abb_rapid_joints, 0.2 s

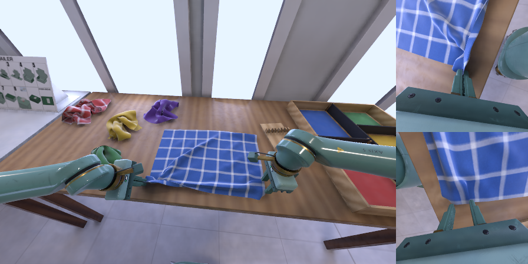R joints 93 54 -99 125 -133 96 -46, 411 -217 32, 0 0 -100, 100 0 0, 34. L joints 61 74 -77 141 -153 72 146, 387 228 19, 34 -25 -91, -94 -9 -32, 2. Torso joints 238. Base. Head 5 45. Camera 191 7 494, 70 6 -71, 9 -100 0
T_ROB_R: MoveAbsJ [92.7,54.2,-98.5,125.3,-133.5,95.9,-46.2], vmax, fine, tool0;
T_ROB_R: g_MoveTo 33.8;
T_ROB_L: MoveAbsJ [60.7,73.6,-77.4,140.9,-153.3,71.8,146.0], vmax, fine, tool0;
T_ROB_L: g_MoveTo 2.0;
Set_torso [237.9];
Set_base [0.0,0.0,0.0];
Set_head [4.9,45.1];

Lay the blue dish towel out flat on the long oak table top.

T_ROB_R: MoveAbsJ [93.2,54.2,-98.3,125.3,-133.0,96.4,-46.5], vmax, fine, tool0;
T_ROB_L: MoveAbsJ [57.4,76.9,-76.6,141.4,-152.6,62.9,149.6], vmax, fine, tool0;
T_ROB_L: g_MoveTo 3.7;
Set_head [5.0,45.2];
